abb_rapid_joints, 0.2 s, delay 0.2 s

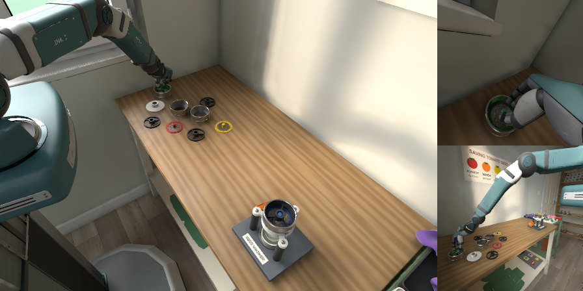R joints -53 86 56 -3 30, 472 600 48, -16 28 -95, 87 50 0, 11, tips 15 28 124, 15 65 125, 7 44 74. Torso joints 823. Camera 259 -436 718, 30 62 -72, 90 -43 0
MoveAbsJ [-53.2,85.7,56.0,-2.6,29.7], vmax, fine, tool0;
g_MoveTo 10.9;
Set_thumb [15.1,28.4,124.1];
Set_index [15.4,64.6,124.9];
Set_middle [6.7,44.0,74.1];
Set_torso [823.4];

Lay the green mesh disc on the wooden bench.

MoveAbsJ [-53.3,86.2,55.5,-2.6,29.8], vmax, fine, tool0;
g_MoveTo 11.2;
Set_thumb [15.2,28.6,124.7];
Set_index [15.3,64.7,125.3];
Set_middle [6.7,43.6,74.3];
